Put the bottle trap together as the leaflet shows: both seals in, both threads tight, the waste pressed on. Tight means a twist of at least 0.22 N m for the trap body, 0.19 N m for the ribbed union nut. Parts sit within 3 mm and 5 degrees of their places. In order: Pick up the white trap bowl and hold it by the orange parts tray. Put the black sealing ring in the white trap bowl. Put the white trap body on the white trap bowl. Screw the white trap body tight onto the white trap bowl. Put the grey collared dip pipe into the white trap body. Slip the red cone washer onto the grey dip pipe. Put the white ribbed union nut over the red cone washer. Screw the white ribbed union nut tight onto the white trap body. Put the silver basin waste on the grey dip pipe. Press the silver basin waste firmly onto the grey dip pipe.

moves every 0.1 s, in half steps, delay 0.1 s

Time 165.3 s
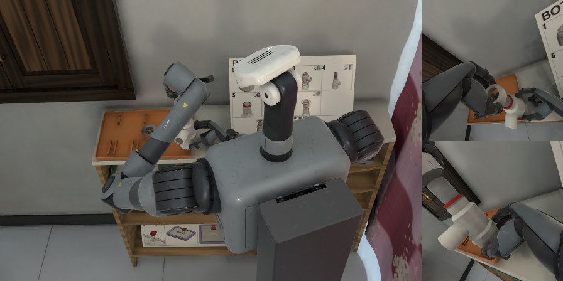C549 R465818526405530488487499599051t517512624i527580625m506579625r486542557e591781478 L460773527501600499533498406040t516483624i526426624m506426625r486457557e423770438

Ri500481497m499482495 L500506500e493496496
Ri500481497m499482495 L501512498
Ri500481497m499482495 L500518497
Ri500481497m499482495 L500524497
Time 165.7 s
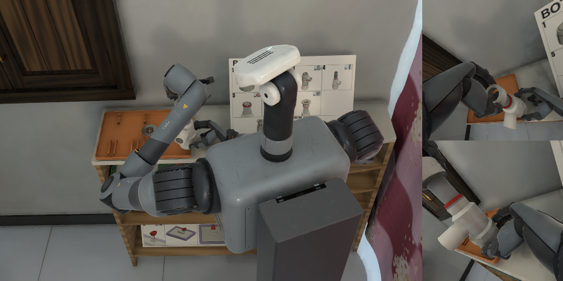C549 R465818526405530488487499599051t517512624i527580625m506579625r486542557e591781478 L460775527501600499533498406040t516483624i526426624m506426625r486457557e422769437

Ri500481497m499482495 L501526498
Ri500481497m499482495 L501518498
Ri500481497m499482495 L501508498
Ri500481497m499482495
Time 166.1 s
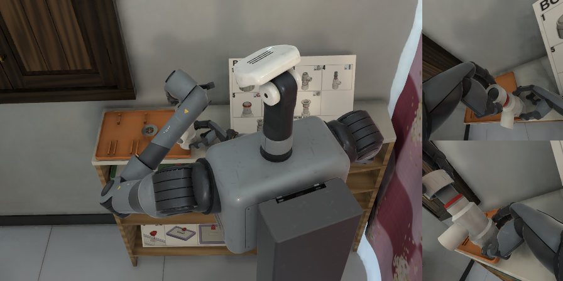C549 R465818526405530488487499599051t517512624i527580625m506579625r486542557e591781478 L460780527501600499533498406040t516483624i526426624m506426625r486457557e422771435

Ri500481497m499482495
Ri500481497m499482495
Ri500481497m499482495 L500502500
Ri500481497m499482495 L499506502
Ri500481497m499482495 L499510502
Ri500481497m499482495 L500510500
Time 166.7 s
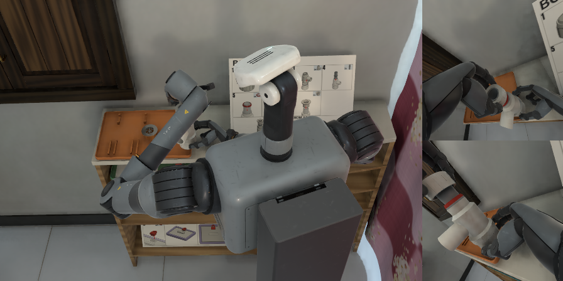C549 R465818526405530488487499599051t517512624i527580625m506579625r486542557e591781478 L460781527501600499533498406040t516483624i526426624m506426625r486457557e422771435

Ri500481497m499482495 L500510500
Ri500481497m499482495 L500510500
Ri500481497m499482495 L500510500
Ri500481497m499482495 L500510500
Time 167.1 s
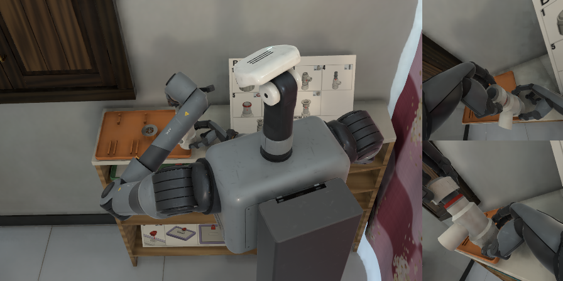C549 R465818526405530488487499599051t517512624i527580625m506579625r486542557e591781478 L460783527501600499533498406040t516483624i526426624m506426625r486457557e422772434

Ri500481497m499482495 L498512499
Ri500481497m499482495 L498510499
Ri500481497m499482495 L501510498
Ri500481497m499482495 L503510500
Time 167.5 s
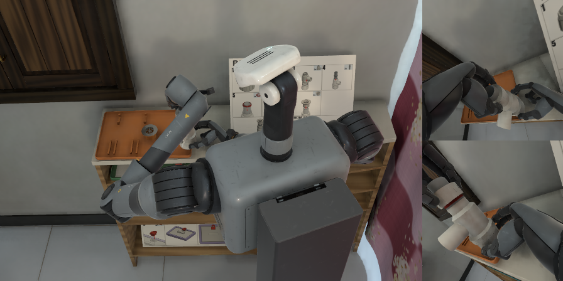C549 R465818526405530488487499599051t517512624i527580625m506579625r486542557e591781478 L460785527501600499533498406040t516483624i526426624m506426625r486457557e422773433

Ri500481497m499482495 L503510500
Ri500481496m499482494 L500510500
Ri500481496m499482494
Ri500481497m499482495 L498502499
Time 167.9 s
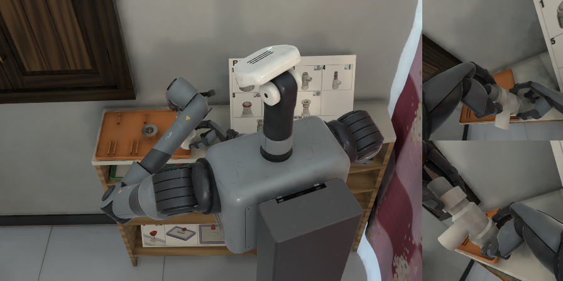C549 R465818526405530488487499599051t517512624i527580625m506579625r486542557e591781478 L460788527501600498533498406040t516483624i526426624m506426625r486457557e423773432

Ri500482497m499482495
Ri500482497m499482495
Ri500481497m499482495
Ri500481497m499482495 L500502500502526501500t502481496i499510498m500510497
Ri500481497m499482495 L500502500502572501500t500499500i500501500m500501500
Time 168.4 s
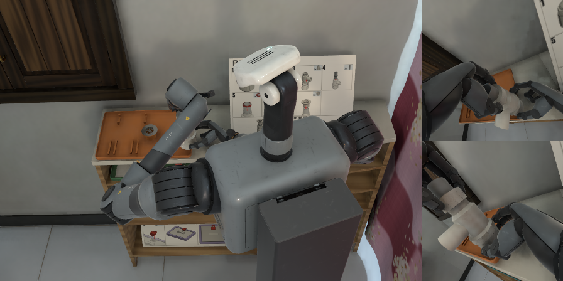C549 R465818526405530488487499599050t517512624i527580625m506579625r486542557e591781478 L460788527501600498533498406040t516483624i526426624m506426625r486457557e423773432

Ri500481497m499482495 L500502497501606498500t499500500i500499500m500499500
Ri500481497m499482495 L498502496501616498500t500499500i500499500m500501500
Ri500482497m499482495 L498502499501618498500t501495500r500502510
Ri500482497m499482495 L500500503501618498500t501488499i500504500m500505499r500502509
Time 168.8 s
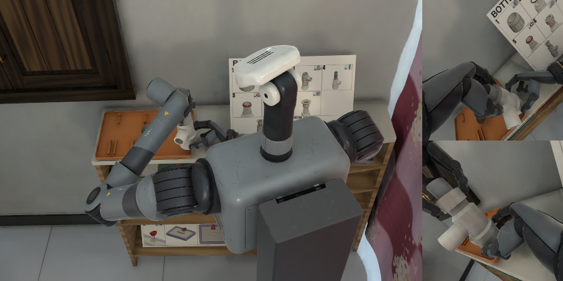C549 R465818526405530488487498599050t517512624i527580625m506579625r486542557e591781478 L460788526499600498466498406045t516486624i526425624m506425625r486457557e413766427

Ri500481497m499482495 L502500501503618497500t501480497i499508499m500509497r500501505e499462554
Ri500481497m499482495 L502498501501618496500t501472494i499513498m500514496r500500497
Ri500481497m499482495 L503498500500618497500t501474495r500500497
Ri500481497m499482495 L503498500501618498500t500476495i499511498m500512496r500500497
